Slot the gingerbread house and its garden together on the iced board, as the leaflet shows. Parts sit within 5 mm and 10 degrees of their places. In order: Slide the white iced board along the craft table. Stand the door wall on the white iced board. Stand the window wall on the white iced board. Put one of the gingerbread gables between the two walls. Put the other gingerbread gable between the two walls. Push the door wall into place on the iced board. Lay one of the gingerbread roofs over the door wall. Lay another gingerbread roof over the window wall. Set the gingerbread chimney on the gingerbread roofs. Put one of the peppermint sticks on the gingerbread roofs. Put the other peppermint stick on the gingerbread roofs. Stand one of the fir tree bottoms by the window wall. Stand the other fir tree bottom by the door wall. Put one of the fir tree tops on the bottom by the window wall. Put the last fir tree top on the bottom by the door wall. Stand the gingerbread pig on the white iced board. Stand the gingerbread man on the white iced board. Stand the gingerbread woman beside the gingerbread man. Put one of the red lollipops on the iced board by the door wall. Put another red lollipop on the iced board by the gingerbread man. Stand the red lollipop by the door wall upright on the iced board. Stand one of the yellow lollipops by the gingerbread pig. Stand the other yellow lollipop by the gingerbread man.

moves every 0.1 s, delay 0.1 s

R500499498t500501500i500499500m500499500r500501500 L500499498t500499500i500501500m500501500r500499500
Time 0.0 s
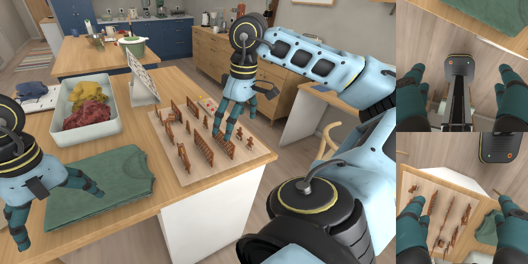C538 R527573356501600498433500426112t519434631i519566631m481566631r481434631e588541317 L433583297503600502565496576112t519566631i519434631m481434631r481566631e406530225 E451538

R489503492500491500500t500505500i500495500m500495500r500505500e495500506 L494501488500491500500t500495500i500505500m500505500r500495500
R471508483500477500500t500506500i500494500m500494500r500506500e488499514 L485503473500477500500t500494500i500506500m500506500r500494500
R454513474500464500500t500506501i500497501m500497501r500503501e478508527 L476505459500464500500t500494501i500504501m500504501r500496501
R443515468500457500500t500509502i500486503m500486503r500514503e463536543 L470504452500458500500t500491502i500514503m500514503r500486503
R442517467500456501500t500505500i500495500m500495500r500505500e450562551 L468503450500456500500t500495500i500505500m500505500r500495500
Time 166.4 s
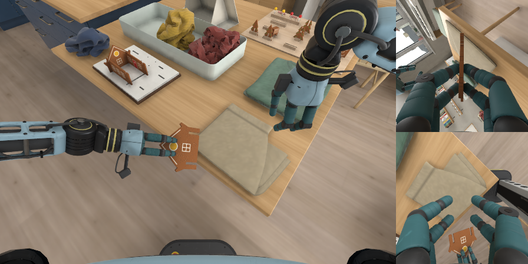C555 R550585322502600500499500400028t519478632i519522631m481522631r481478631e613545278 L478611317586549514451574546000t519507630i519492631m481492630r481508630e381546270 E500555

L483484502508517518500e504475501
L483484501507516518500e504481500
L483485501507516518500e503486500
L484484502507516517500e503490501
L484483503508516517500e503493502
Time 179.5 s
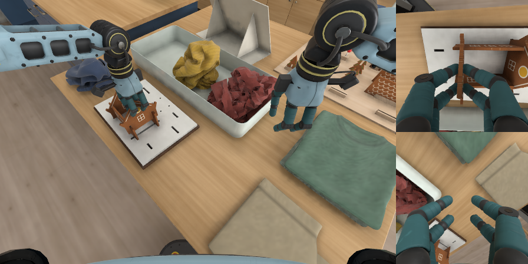C555 R550585322502600500499500400028t519478632i519522631m481522631r481478631e613545278 L450609351499600497431502573000t519506629i519491630m481491630r481507629e406534294 E500555

L501502499
L501502499
L501503498
L499503498
L499504499
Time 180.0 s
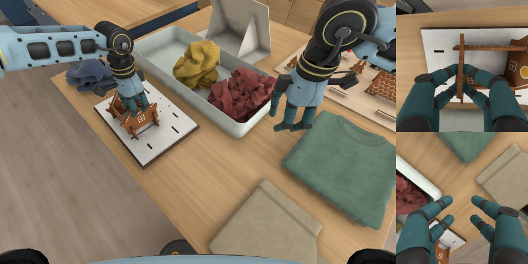C555 R550585322502600500499500400028t519478632i519522631m481522631r481478631e613545278 L451610351497600495432502573000t519506629i519491630m481491630r481507629e408535295 E500555

L499503499
L500503499
L500503499
L499504499
L499503499
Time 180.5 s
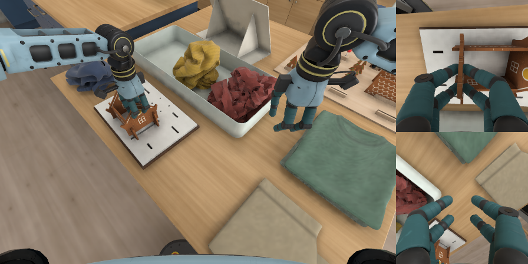C555 R550585322502600500499500400028t519478632i519522631m481522631r481478631e613545278 L450612351497600495432502573000t519506629i519491630m481491630r481507629e408535295 E500555

hold
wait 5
L499500498
hold
hold
hold
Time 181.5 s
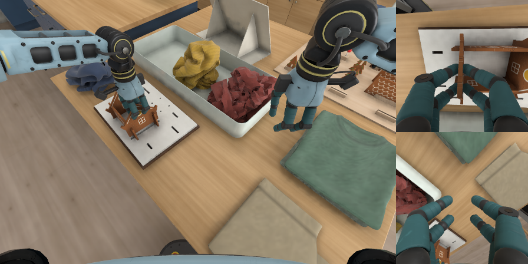C555 R550585322502600500499500400028t519478632i519522631m481522631r481478631e613545278 L450613351497600495432502573000t519506629i519491630m481491630r481507629e408536295 E500555

L500505499501500499500
L501510498502500499500
L501512498502500499500
L500509498
L499505497
L499503497
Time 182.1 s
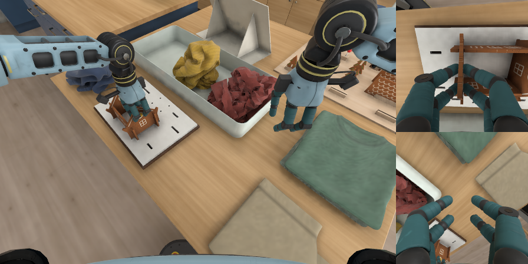C555 R550585322502600500499500400028t519478632i519522631m481522631r481478631e613545278 L451616351498600497432501573000t519506629i519491630m481491630r481507629e407537295 E500555

L499503498
L500504499499500502500
L501505500498500502500
L503506501498501503500
L502505500498501502500
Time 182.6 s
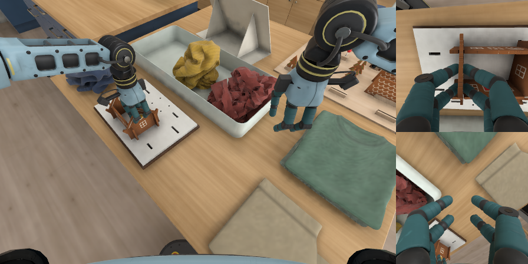C555 R550585322502600500499500400028t519478632i519522631m481522631r481478631e613545278 L450617351497600496432501573000t519506629i519491630m481491630r481507629e408538296 E500555

L502505500
Lt500482491m500528483
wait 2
L501503500
L500501500
L500502500
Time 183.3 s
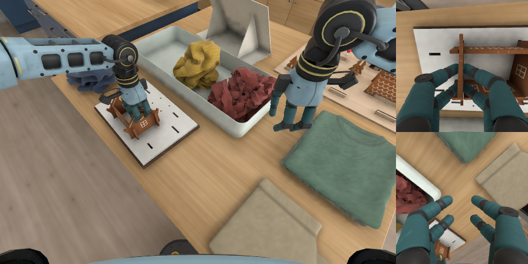C555 R550585322502600500499500400028t519478632i519522631m481522631r481478631e613545279 L451618352496600495432501573000t519506629i519491630m481491630r481507629e409538297 E500555

L500503500
L501504499
L502505499
L501505499
L500506500
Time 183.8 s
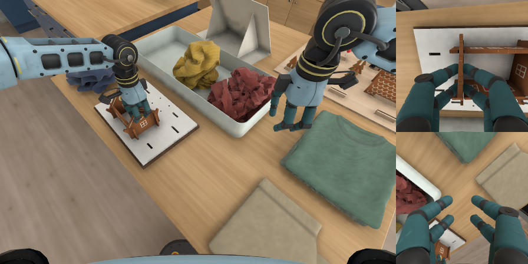C555 R550585322502600500499500400028t519478632i519522631m481522631r481478631e613545279 L451618352496600495432501573000t519506629i519491630m481491630r481507629e409538297 E500555

hold
hold
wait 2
L500504499501500501500
L500503497
L499503497501500501500
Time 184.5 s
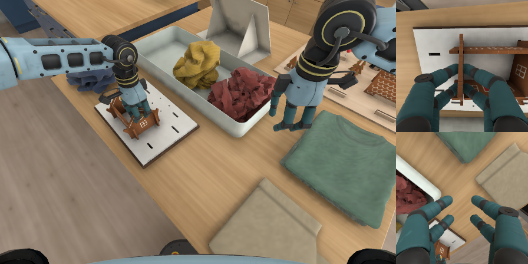C555 R550585322502600500499500400028t519478632i519522631m481522631r481478631e613545279 L450618352496600495432501573000t519506629i519491630m481491630r481507629e409539297 E500555

L498503496
L499504497t500482490m500527484
L500505498499500502500
L501506499
L501508500498501503500
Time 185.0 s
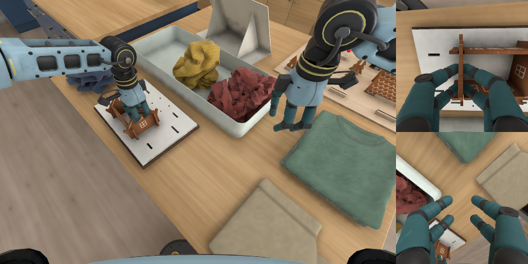C555 R550585322502600500499500400028t519478632i519522631m481522631r481478631e613545278 L450618351496600497432499573000t519506630i519490630m481491630r481507629e408538296 E500555

L502509501
L503511501
L503511501498500502500t499482490m500528482
hold
hold
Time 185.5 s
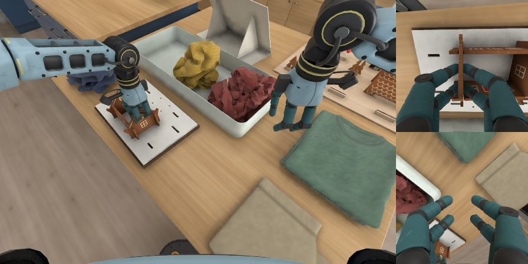C555 R550585322502600500499500400028t519478632i519522631m481522631r481478631e613546280 L450618352494600496432499574000t519506629i519491630m481492630r481507629e410539299 E500555

hold
L502508500499501502500
L502505500
L503504500499502503500
L503503500498501503500
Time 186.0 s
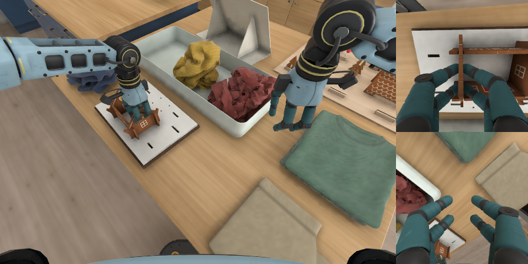C555 R550585322502600500499500400028t519478632i519522631m481522631r481478631e613545279 L451618352493600496433498574000t519506629i519491630m481492629r481507629e410538298 E500555

L503502500498501503500
L503502500
L503502500498500502500
hold
hold
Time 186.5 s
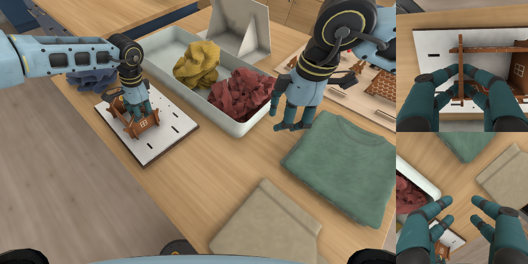C555 R550585322502600500499500400028t519478632i519522631m481522631r481478631e613545279 L451617352490599494433498574000t519506630i519490630m481492629r481507629e412538298 E500555

L501503499
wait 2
L501500499
L500497499
L500495499
L500493498
hold
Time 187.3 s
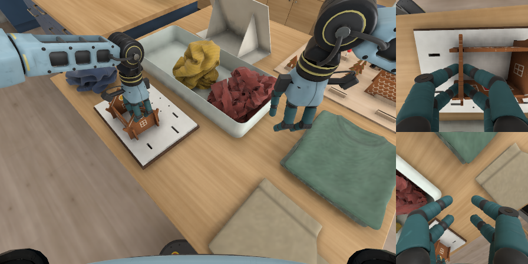C555 R550585322502600500499500400028t519478632i519522631m481522631r481478631e613545278 L451617351490599493433498574000t519506630i519491630m481491629r481507629e412538298 E500555

hold
hold
hold
L500499498501501499500
L500500497502501499500
L500502497502501498500
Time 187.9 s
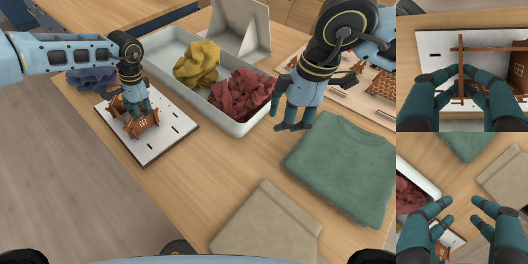C555 R550585321502600500499500400028t519478632i519522631m481522631r481478631e613545278 L451616351490599493433498574000t519506630i519491630m481492629r481507630e412537297 E500555

L499503497502501498500
L499504498
L499504498t500486493i500523488m500522489r500478488
Lt500495498i500508497m500508497r500492497
Lt500501500i500499500m500499500r500501500
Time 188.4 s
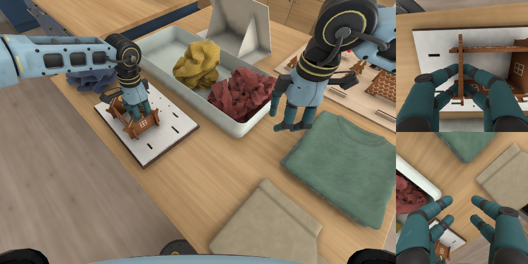C555 R550585322502600500499500400028t519478632i519522631m481522631r481478631e613545278 L451617351492600496434498575000t519506630i519490631m481491630r481508630e410537297 E500555

Lt500503500i500497500m500497500r500503500
Lt500505500i500495500m500495500r500505500
Lt500509500i500493499m500492500r500508500
Lt500508501i500495500m500494501r500509501
Lr500505501
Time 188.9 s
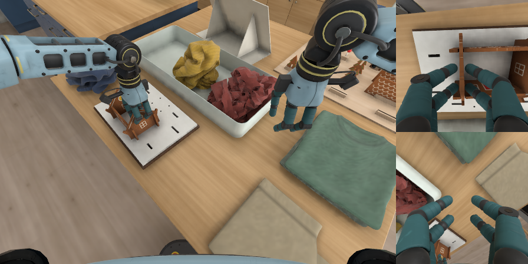C555 R550585322502600500499500400028t519478632i519522631m481522631r481478631e613545278 L451617351492600496434498575014t519514630i519484631m481485630r481514630e410538297 E500555

Lt500507501i500494501m500494501r500507501
Lm500494500
Lm500495500r500504500
Li500498500
hold
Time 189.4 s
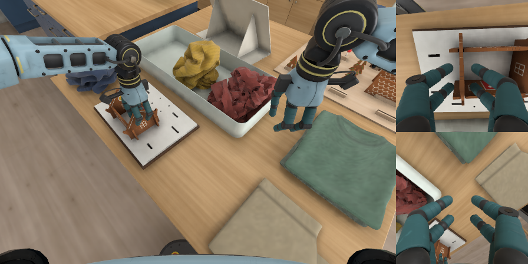C555 R550585322502600500499500400028t519478632i519522631m481522631r481478631e613545278 L451617351492600496434498575028t519522631i519478631m481478631r481522631e410538297 E500555

hold
L500486498e501490498
L500473498e499486496
L500462498e498482494
L502461498501502500500t500499500i500502500m500501500r500498500
L508473497500516500500i500501500r500499500
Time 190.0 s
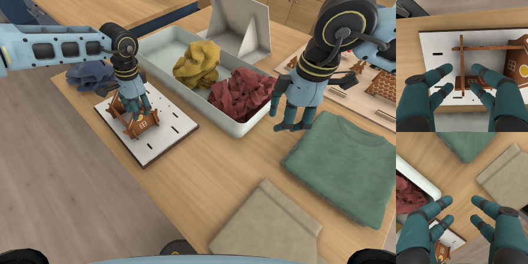C555 R550585322502600500499500400028t519478632i519522631m481522631r481478631e613545278 L451609350492600496434498575028t519522631i519478631m481478631r481522631e409534296 E500555

L515487495500532500500i500502500
L520497495500543500500t500496498i500506498m500506498r500494498
L523501494500548500500t500499500i500501500m500501500r500499500
L523501494501549499500t500496499i500506498m500505499r500494498
L524502493501549499500t500499501i500500501m500500501r500500501
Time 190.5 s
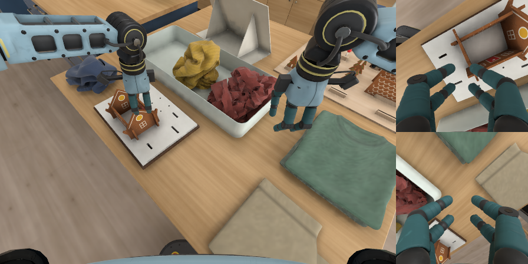C555 R550585322502600500499500400028t519478632i519522631m481522631r481478631e613545278 L458604349491600501478498598022t519520630i519482631m481481630r481519630e411531296 E500555

L524502493501549499500t500497499i500507498m500506498r500494498
L524504494501549499500t500501501i500498501m500499501r500502501e509502505
L522507495500549500500t500497499i500505499m500505499r500495499
L518511496500547500500t500502501i500498501m500497501r500502501
L513516497500538499500t500497499i500504499m500504499r500496499
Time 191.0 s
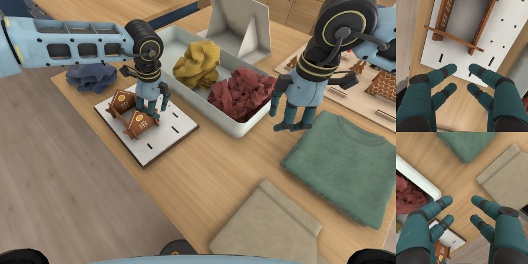C555 R550585322502600500499500400028t519478632i519522631m481522631r481478631e613545278 L468606346495600506548497588016t519517630i519485630m481484630r481516630e414532297 E500555

L507521498501526499500t500500501i500497501m500498501r500502501
L500530500m500499501
L495538502i500499501r500502501
L493541503i500499501m500500501
L494539503t500499500i500501500m500501500
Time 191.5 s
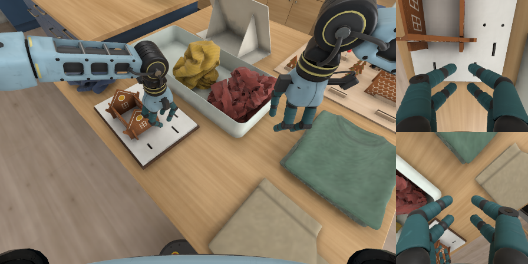C555 R550585322502600500499500400028t519478632i519522631m481522631r481478631e613545278 L470618347497600508572496570017t519517631i519484631m481483631r481517631e415538299 E500555

L496534501t500495498i500506498m500506498r500494498
L498528500t500499500i500501500m500501500r500499500
L499518500
hold
L499502499
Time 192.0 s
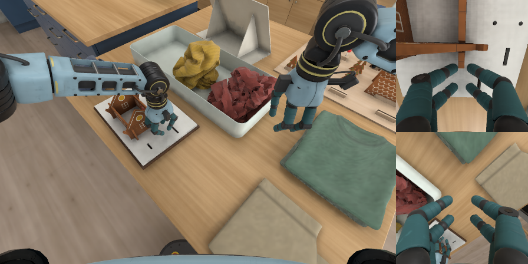C555 R550585322502600500499500400028t519478632i519522631m481522631r481478631e613545278 L468630348497600508572496570013t519515631i519486631m481485631r481515631e417545301 E500555

Li500499500
hold
hold
L496499504500501500500
L492499508501502501500
L490499509
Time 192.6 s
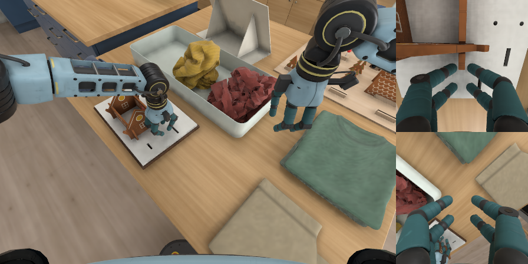C555 R550585322502600500499500400028t519478632i519522631m481522631r481478631e613545278 L468631348498600508572496570015t519516631i519485631m481485631r481515631e416545301 E500555

L491499507
L494499504
hold
hold
Lt500495500i500505500m500505500r500496500
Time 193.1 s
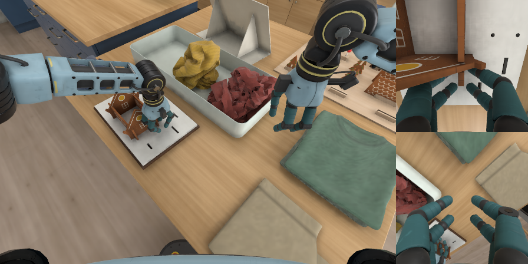C555 R550585322502600500499500400028t519478632i519522631m481522631r481478631e613545278 L465630351497600509573496568015t519516631i519485631m481485631r481515631e416545301 E500555

hold
Lt500494500i500505500m500505500r500496500
Lt500494500i500505500m500505500r500496500
Lt500494500i500505500m500505500r500496500
Lt500499499i500501500m500505500r500496500
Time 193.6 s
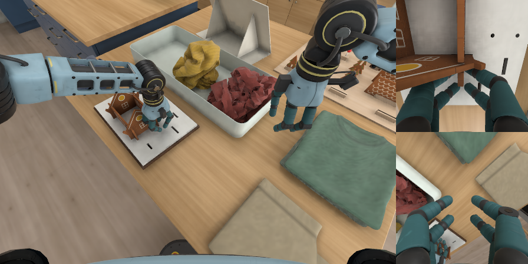C555 R550585322502600500499500400028t519478632i519522631m481522631r481478631e613545278 L465630351497600509573496568004t519510632i519490631m481490631r481511631e416545301 E500555

Li500500499m500505500r500496500
L499501499i500500499r500496500
L499502500t500495499i500506498m500504498r500497499
L499503500t500490497i500513495m500511494r500490495
L498502500t500487494i500520491m500517490r500483491
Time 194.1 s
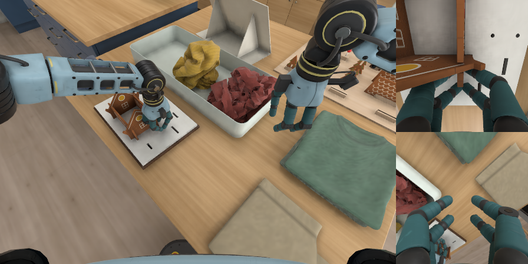C555 R550585322502600500499500400028t519478632i519522631m481522631r481478631e613545278 L465631351497600509573496568003t519509631i519490631m481494632r481508631e416546301 E500555

L498502501t500487494i500521490m500518490r500482490
L497502501
L497503501m500517490
L498502500
L499503499
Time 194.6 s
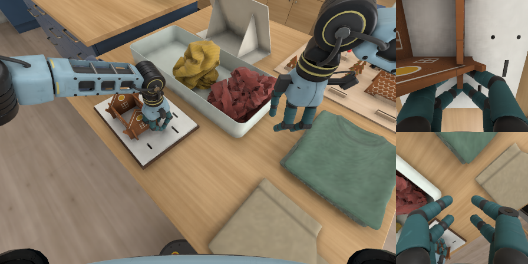C555 R550585322502600500499500400028t519478632i519522631m481522631r481478631e613545278 L465632352497600509573496568000t519508631i519491631m481496631r481506630e416546301 E500555

L499504498
hold
hold
hold
hold
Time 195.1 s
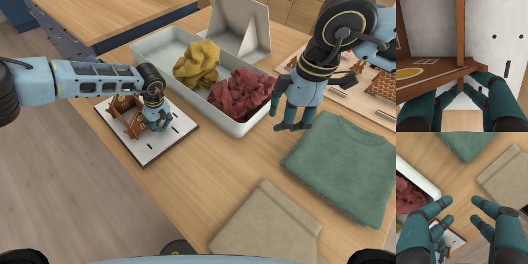C555 R550585322502600500499500400028t519478632i519522631m481522631r481478631e613545278 L465633351497600509573496568000t519508631i519491631m481496630r481506630e416547301 E500555

Lt500493497i500510496m500509496r500491496
Lt500499500i500499500m500500501r500501500
Lt500502500i500498500m500498500r500502500
Lt500504500i500496500m500496500r500504500
Lt500510499i500490499m500488499r500509499
Lt500510499i500492500r500509500
Lt500507500m500491500
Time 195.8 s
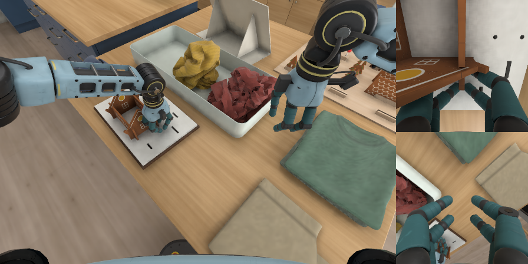C555 R550585322502600500499500400028t519478632i519522631m481522631r481478631e613545278 L465633351497600509573496568014t519515631i519485631m481489631r481513630e416547301 E500555

Lt500502500i500498500
L501499497t500499500
L504498494t500499500e503497501
L507495490m500499500r500501500e502493500
L512489485
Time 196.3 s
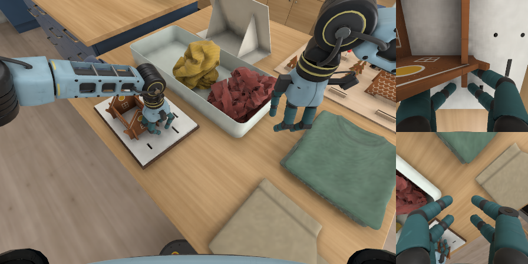C555 R550585322502600500499500400028t519478632i519522631m481522631r481478631e613545278 L465633350497600509573496568021t519519631i519481631m481482631r481518631e416546301 E500555

L514477484t500504500i500496500m500495500r500505500
L514462485
L511448489
L507440492
L501438491499497499500
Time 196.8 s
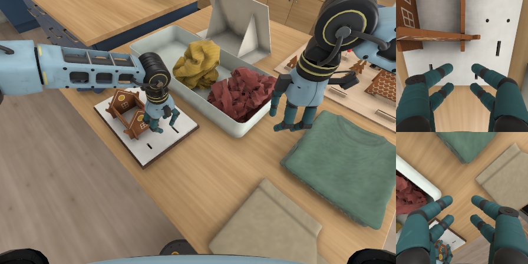C555 R550585322502600500499500400028t519478632i519522631m481522631r481478631e613545278 L471619345497599510573495568028t519522631i519478631m481478631r481522631e416539300 E500555

L494440486499492499500
L484446477498483498500
L473455467498473497500e468477474
L465462460497464496500
L461466457497460495500
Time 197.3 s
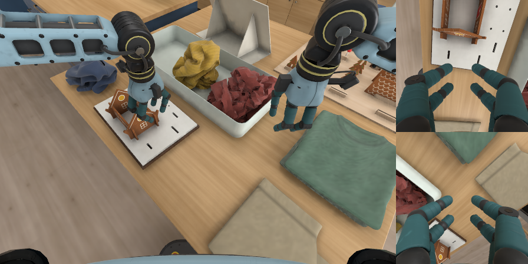C555 R550585322502600500499500400028t519478632i519522631m481522631r481478631e613545278 L466597337498600509557494582029t519523631i519478631m481477631r481523631e407529293 E500555

L461467456496458495500
L461467455496458495500
L468473462496466496500
L480483476497479498500
hold
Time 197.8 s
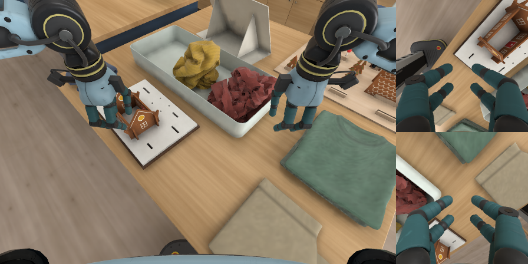C555 R550585322502600500499500400028t519478632i519522631m481522631r481478631e613545278 L451583320502600506504494600029t519523631i519478631m481477631r481523631e389526275 E500555

L498498497
hold
hold
hold
B498497502
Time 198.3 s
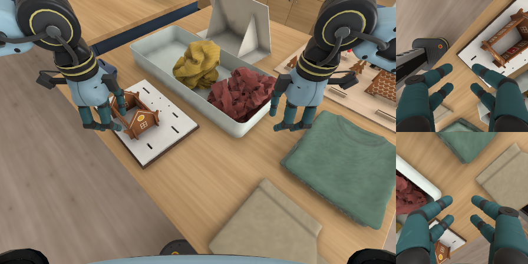C555 R550585322502600500499500400028t519478632i519522631m481522631r481478631e613545278 L450583319502600504499496600029t519523631i519478631m481477631r481523631e387526273 E500555

B493491506
B488485509
B484478513
B480472516
B476466520
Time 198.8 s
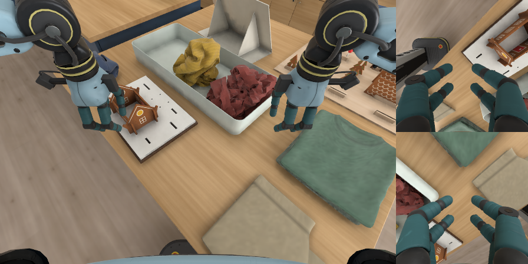C555 R550585321502600500499500400028t519478632i519522631m481522631r481478631e613545278 L450583319502600504499496600029t519523631i519478631m481477631r481523631e387526274 E500555

B472461523
B469457526
B466453528
B464448530
B462445532
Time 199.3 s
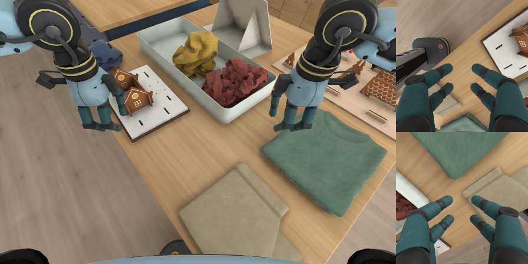C555 R550585322502600500499500400028t519478632i519522631m481522631r481478631e612545279 L450583319502600504499496600029t519523631i519478631m481477631r481523631e386526276 E500555

B460443534
B459441535
B458440535
B458441535
B459441535
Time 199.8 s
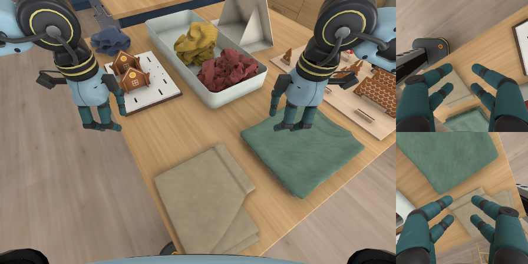C555 R550585322502600500499500400028t519478632i519522631m481522631r481478631e611545279 L450583319502600504499496600029t519523631i519478631m481477631r481523631e385526277 E500555

B460442534
B461444533
B462448531
B465451529
B468455527
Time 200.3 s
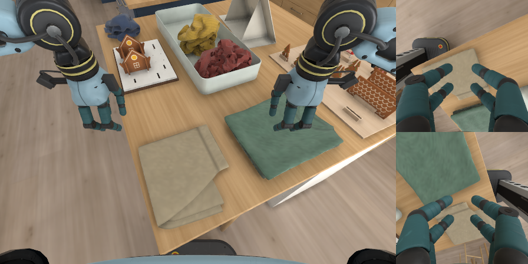C555 R550585322502600500499500400028t519478632i519522631m481522631r481478631e611545279 L449583319502600504499496600029t519523631i519478631m481477631r481523631e385526277 E500555

B471459524
B474465521
B479470518
B483476514
B487482510
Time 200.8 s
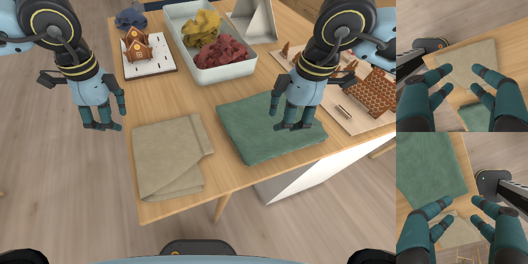C555 R550585322502600500499500400028t519478632i519522631m481522631r481478631e612545279 L449582320502600504499496600029t519523631i519478631m481477631r481523631e386526275 E500555

B491489507
hold
B500497501
B502493500
B503487501
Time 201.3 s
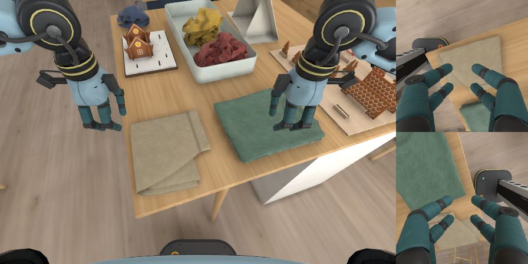C555 R550585322502600500499500400028t519478632i519522631m481522631r481478631e613545279 L450583319502600504499496600029t519523631i519478631m481477631r481523631e388526273 E500555

B505481501
B506475501
B507469501
B508465502
B509460502
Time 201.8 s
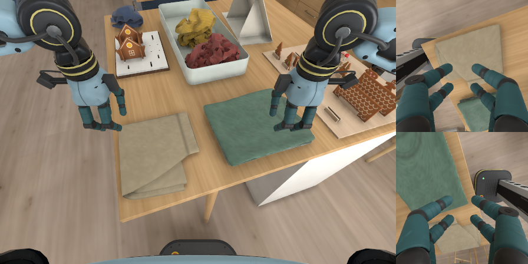C555 R550585322502600500499500400028t519478632i519522631m481522631r481478631e612545278 L450583319502600504499496600029t519523631i519478631m481477631r481523631e386526273 E500555

B510455502
B511451502
B512447503
B513443503
B514439503
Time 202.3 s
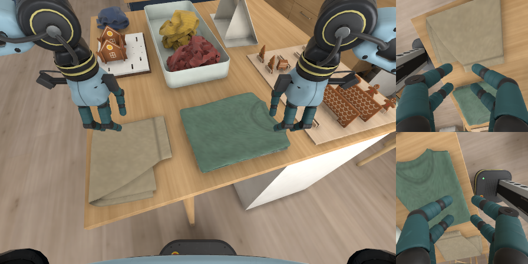C555 R550585322502600500499500400028t519478632i519522631m481522631r481478631e611545278 L450583319502600504499496600029t519523631i519478631m481477631r481523631e385526273 E500555

B515437503
B515434503
B515432503
B516431504
B517430504
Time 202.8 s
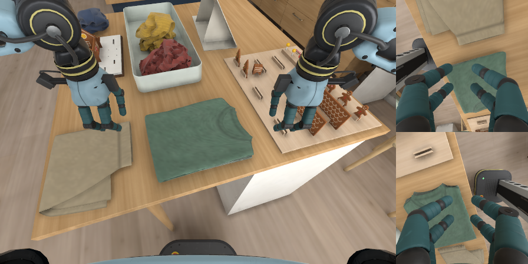C555 R550585322502600500499500400028t519478632i519522631m481522631r481478631e610545277 L450583319502600504499496600029t519523631i519478631m481477631r481523631e384526272 E500555

B516429503
B516429503
B516429504
B516430504
B516431503
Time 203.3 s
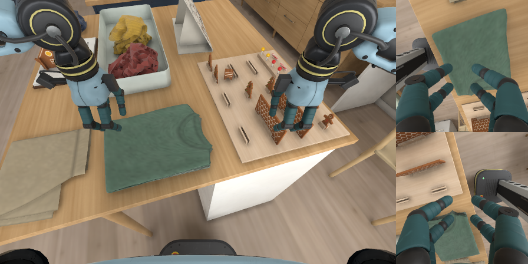C555 R550585322502600500499500400028t519478632i519522631m481522631r481478631e609545277 L450583319502600504499496600029t519523631i519478631m481477631r481523631e384526272 E500555

B516433503
B515435503
B514438503
B513441503
B513445503
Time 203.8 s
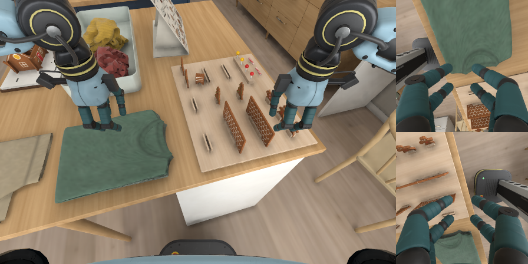C555 R550585322502600500499500400028t519478632i519522631m481522631r481478631e610545277 L449583319502600504499496600029t519523631i519478631m481477631r481523631e384526272 E500555

B512449503
B511453502
B510457502
B509462502
B507467502
